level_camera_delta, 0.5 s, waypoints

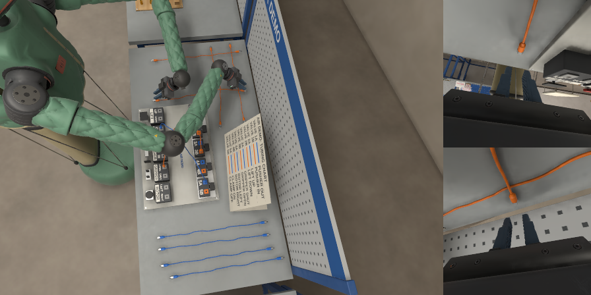R 210 1387 840, 71 70 -6, 7 1 100, 21. L -278 1379 759, -72 69 -9, 13 0 -99, 21. Base. Camera 2295, 6 95 32, 100 -6 0

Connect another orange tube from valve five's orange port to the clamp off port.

R498541500501499500500 L498549500501498497501 B500500500
